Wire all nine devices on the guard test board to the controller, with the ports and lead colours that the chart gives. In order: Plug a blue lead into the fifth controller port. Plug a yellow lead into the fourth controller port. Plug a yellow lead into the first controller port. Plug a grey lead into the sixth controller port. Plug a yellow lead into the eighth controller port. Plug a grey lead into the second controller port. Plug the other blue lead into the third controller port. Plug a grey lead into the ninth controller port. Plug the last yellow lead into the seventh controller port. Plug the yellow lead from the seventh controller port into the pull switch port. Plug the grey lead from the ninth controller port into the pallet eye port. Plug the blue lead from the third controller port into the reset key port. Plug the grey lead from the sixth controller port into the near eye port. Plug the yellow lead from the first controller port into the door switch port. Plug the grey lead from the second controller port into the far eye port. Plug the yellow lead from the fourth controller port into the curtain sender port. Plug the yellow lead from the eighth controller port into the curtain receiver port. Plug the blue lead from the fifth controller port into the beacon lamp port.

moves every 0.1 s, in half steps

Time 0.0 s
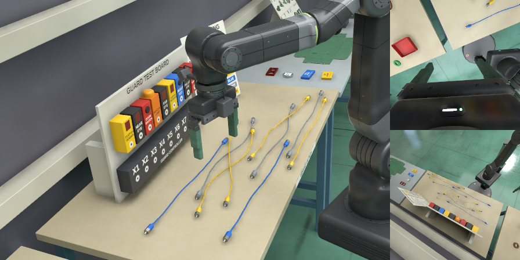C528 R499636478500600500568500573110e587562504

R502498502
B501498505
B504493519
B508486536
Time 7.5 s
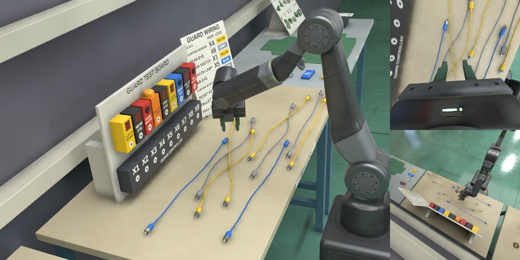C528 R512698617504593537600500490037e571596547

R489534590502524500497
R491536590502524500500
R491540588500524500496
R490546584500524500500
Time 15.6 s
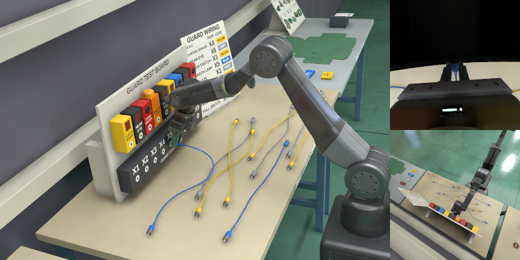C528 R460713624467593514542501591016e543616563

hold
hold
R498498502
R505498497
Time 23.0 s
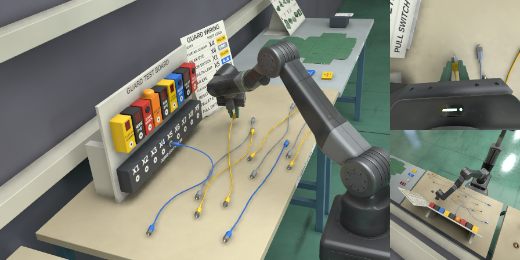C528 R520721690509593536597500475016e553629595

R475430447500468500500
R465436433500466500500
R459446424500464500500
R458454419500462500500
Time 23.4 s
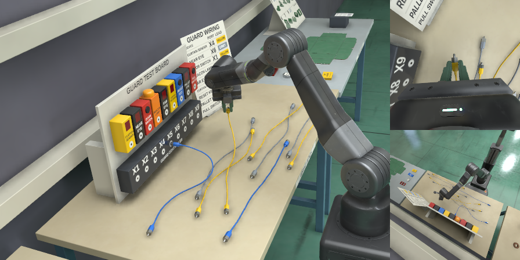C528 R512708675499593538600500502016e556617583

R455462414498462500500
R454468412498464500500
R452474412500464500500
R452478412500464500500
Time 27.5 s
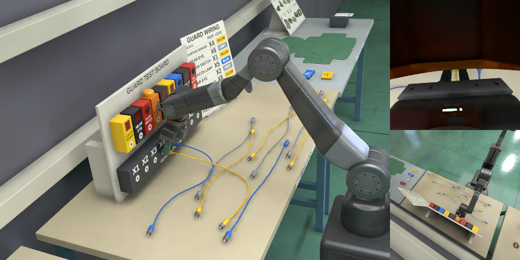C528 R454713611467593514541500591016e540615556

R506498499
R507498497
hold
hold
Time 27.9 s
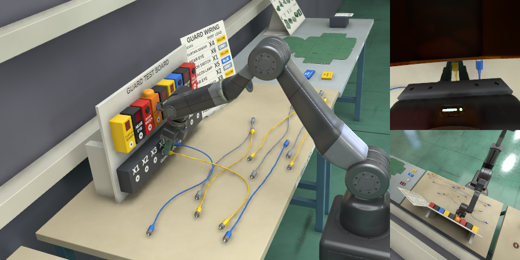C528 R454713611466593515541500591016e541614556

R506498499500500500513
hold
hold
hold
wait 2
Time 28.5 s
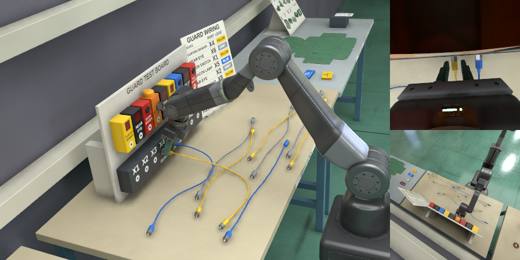C528 R455713611466593515541500591029e541614556

R507492495
R518480492
R531468488500492500500
R544460487500480500500
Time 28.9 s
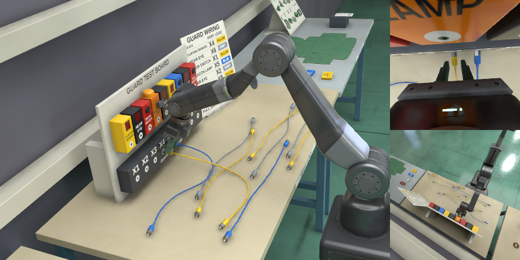C528 R457711610466593515540500592029e545610555

R555460492500472500500
R562464499500468500500
R564472508500466500500
R567478513500464498500
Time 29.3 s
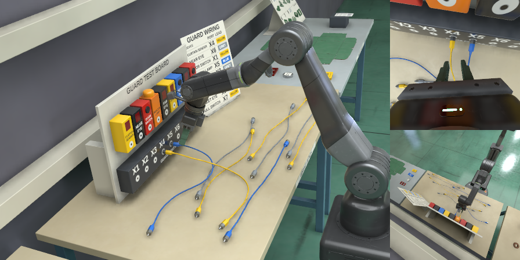C528 R471702609463593506516500599029e556604554

R568480515500464498500
R568482515498466500500
R570484515498466500500
R570488515500464500500
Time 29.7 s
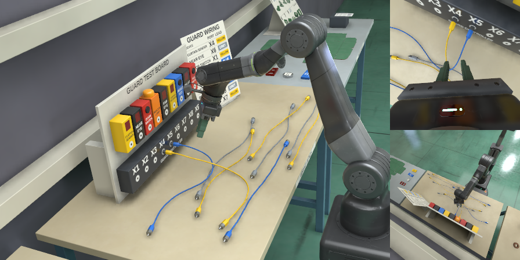C528 R486698613463593496489500599029e565600556

R571492513500464500500
R573496514500464500500
R573500512500466500500
R572506508500466498500
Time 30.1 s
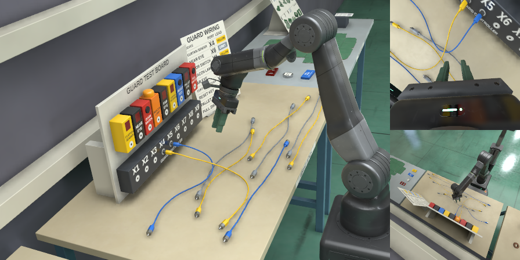C528 R502698616465593486463500593029e572598559

R571514505500464498500
R571520505500464500500
R569528505500466500500
R565536502500466500500
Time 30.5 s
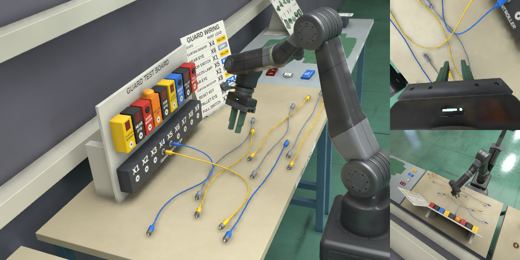C528 R515701618469593478442500582029e575599563

R559544503500464500500
R553550503500464498500
R540552505500468498500
R524554501500472500500
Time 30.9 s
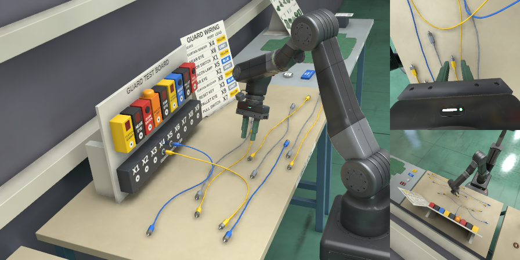C528 R528713619477593470421500561029e574602570

R513548499502480500500
R505534497502490500500
R503518497
R500508498
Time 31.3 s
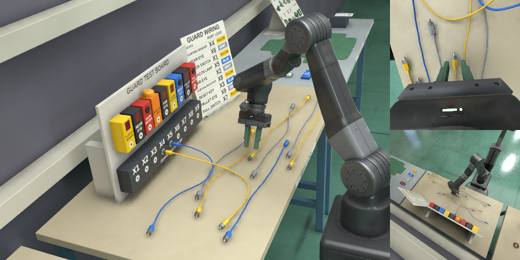C528 R530721619480593468415500553029e571605574

hold
R500500498
hold
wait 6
R501508494
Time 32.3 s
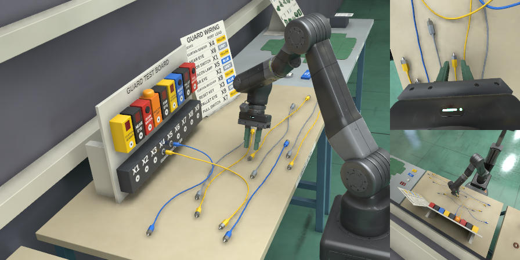C528 R530722619480593468415500553029e571605574

R502520492
R501528494
R501528496
R501522496
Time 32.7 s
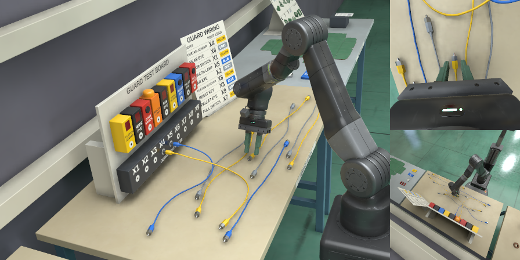C528 R530728618480593468415500553029e569607577

R500518498
hold
hold
R500498498500500500472
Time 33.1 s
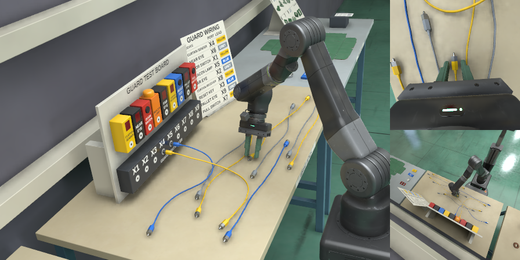C528 R530730618480593468415500553029e568608578

hold
hold
hold
hold
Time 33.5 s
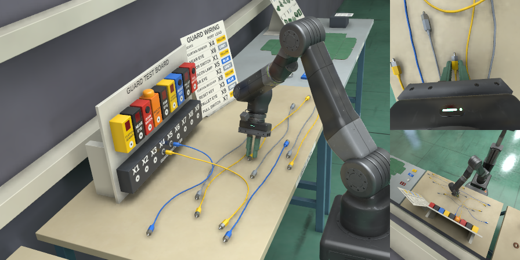C528 R529730618480593468415500553016e568608578

hold
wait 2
R501480496
R499460496500504500500
R488444487500514500500
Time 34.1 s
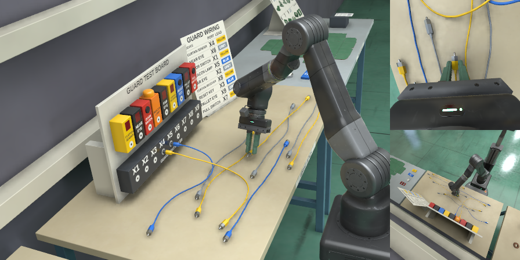C528 R529726618480593468416500554016e569606576

R474438478500524500500
R459438464500530500500
R447444452500534500500
R438452446500536500500
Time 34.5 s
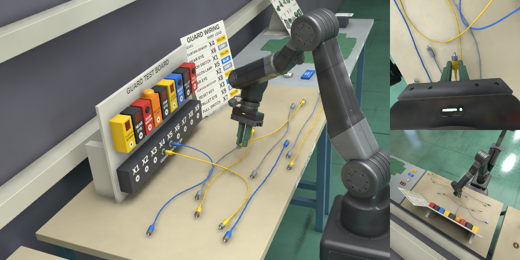C528 R519712609473593475433500574016e573600564

R433460442500536500500
R431470440500536502500
R429476440500536502500
R429482440500536500500
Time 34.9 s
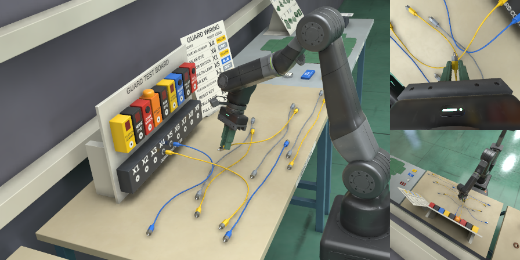C528 R503706596467593483455500589016e574596552

R429486440500536500500
R427490439500536502500
R427492441500536502500
R426496443500536502500
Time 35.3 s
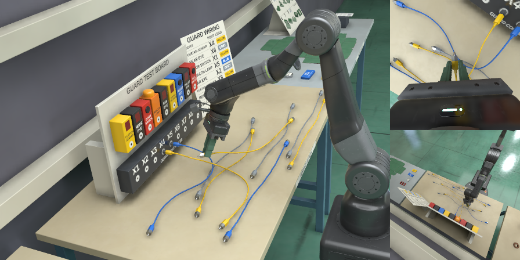C528 R487704583464593493481500598016e571595545

R424500445500536500500
R423502448500536500500
R421504450500536502500
R420506454500536502500
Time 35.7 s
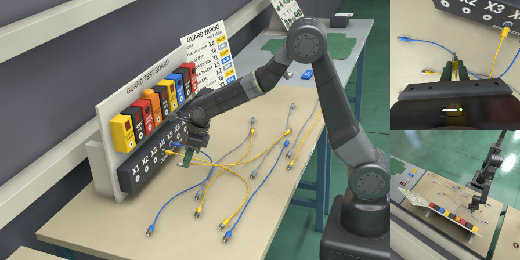C528 R469705572463593503509500600016e563598539

R419508460500536502500
R417514468500536502500
R417518476500536502500
R424522490500530502500
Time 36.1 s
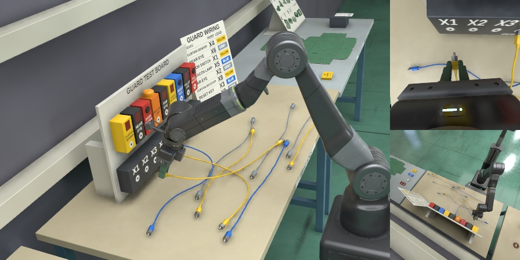C528 R451709565465593513535500594016e548605535

R438524503500522500500
R457520509500512500500
R475512511
R490504508500500502500
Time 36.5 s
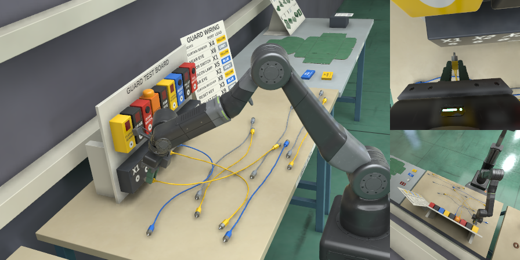C528 R442713567467593516542500591016e539612535

hold
R502498500
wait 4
R503498503
hold
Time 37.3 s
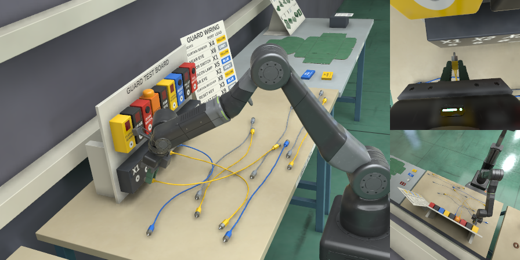C528 R442713567466593516542500591016e538612535

hold
hold
R491498504
R480500506498500498500
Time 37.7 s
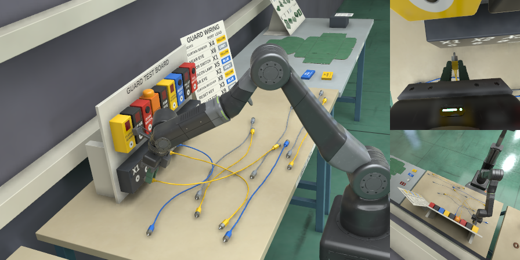C528 R441713568466593516542500591016e538613535

R480500508
R484500509
R486496507
R486498507
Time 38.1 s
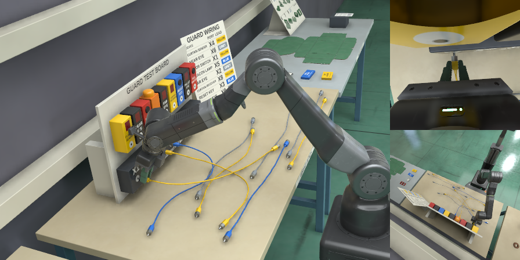C528 R437713569468593515541500591016e534615536

R483498511
R483498511502500502500
hold
hold
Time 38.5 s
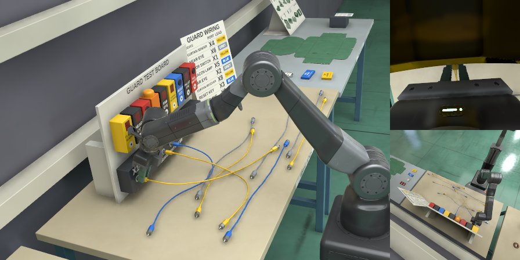C528 R435713570469594514542500591016e533617537

R500498502
R504498499
R507498497
hold
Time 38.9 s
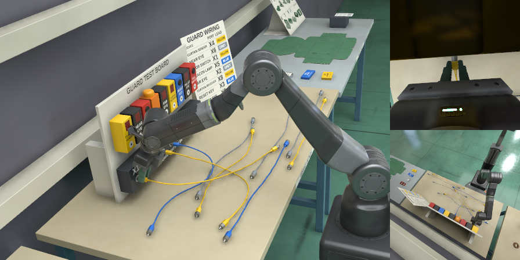C528 R435713570467593515541500591016e533616536

hold
R504498499500500500513
hold
hold
hold
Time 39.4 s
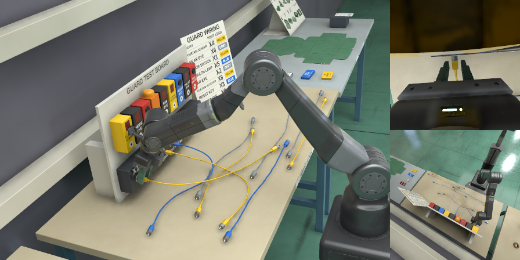C528 R436713570467593515541500591029e534616536

R504496499
hold
R509492498
R520480494
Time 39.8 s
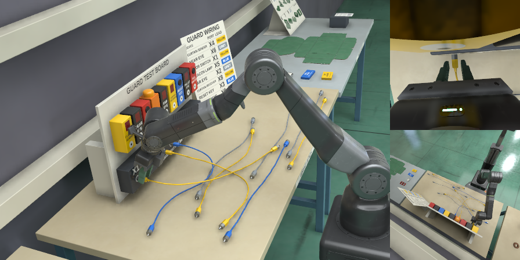C528 R437712569467593515541500591029e534615536

R534468495500504500500
R544464504500512500500
R555468522500518500500
R563474549500520500500
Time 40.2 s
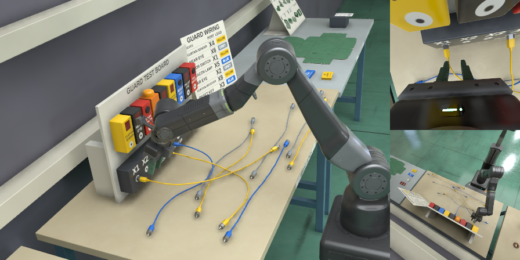C528 R447705572468593518550500587029e543609536

R569482568500524500500
R571488579500526500500
R570490583500526500500
R570492585500526500500
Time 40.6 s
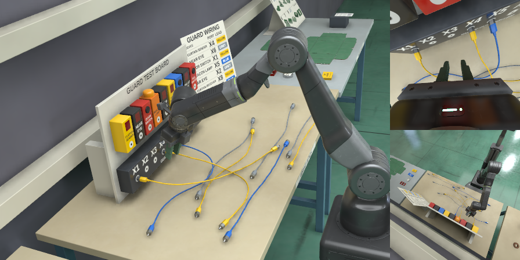C528 R462703590472593524566500575029e551604541

R567494586500526500500
R565494586500526498500
R566496584500524498500
R566496584502526500500
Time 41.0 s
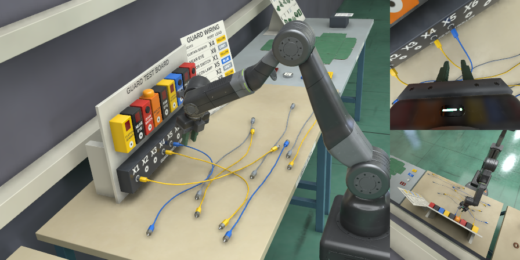C528 R476702609478593528579500561029e556602547

R567498586502526500500
R568502584500526500500
R566506584500526500500
R566508582502526498500
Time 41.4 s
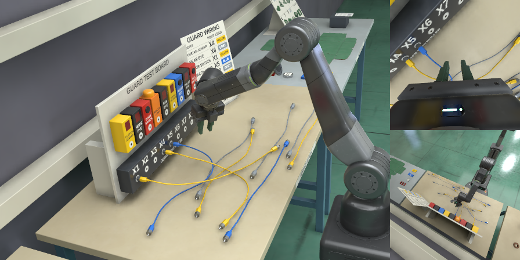C528 R491703628483593532590501544029e560602555

R566510582502526498500
R566510584502526500500
R564510583502526500500
R564510583500526500500
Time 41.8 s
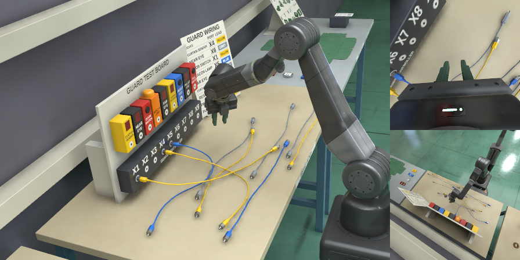C528 R505706646490593535597500526029e561604563

R564510583500526500500
R566512584502526500500
R566512582502526498500
R564512582500526498500
